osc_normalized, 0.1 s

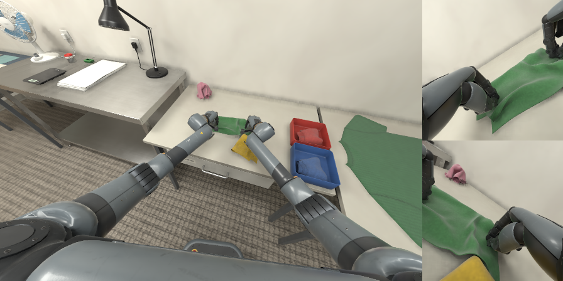R 748 -144 819, 34 13 -93, 94 -3 34, 0, tips 16 42 123, 24 50 125, 6 47 124, -13 42 57. L 762 47 819, 30 -21 -93, -92 20 -34, 0, tips 17 -42 123, 24 -51 125, 6 -48 123, -13 -41 57. Base. Head 6 50. Camera 126 8 1421, 64 7 -77, 10 -99 0

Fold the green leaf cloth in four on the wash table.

[0.001, -0.001, -0.012, 0.000, 0.000, 0.000, 1.00, 0.000, 0.000, 0.000, 0.000, 0.000, 0.000, 0.000, 0.000, 0.000, 0.000, 0.000, 0.000, -0.003, -0.001, -0.011, 0.000, 0.000, 0.000, 1.00, 0.000, 0.000, 0.000, 0.000, 0.000, 0.000, 0.000, 0.000, 0.000, 0.000, 0.000, 0.000, 0.000, 0.000, 0.000, 0.000, 0.000]
